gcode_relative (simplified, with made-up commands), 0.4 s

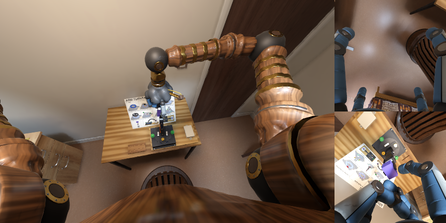R 467 -17 468, -2 1 -100, -16 99 1, 0, tips 0 32 117, 37 0 179, 0 -7 151, -38 0 179. L 0 673 421, 0 -1 -100, 95 -32 1, 195, tips 0 110 179, 110 0 179, 0 -110 179, -110 0 179. Base. Camera 106 -6 979, 54 -7 -84, -13 -99 0

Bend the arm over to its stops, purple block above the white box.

T1 G91 G1 X0.2 Y0.4 Z-1.9 A-0.2 B-0.6 C-5.2 S0.0
T1 M100 (thumb) 0.0 0.6 1.4
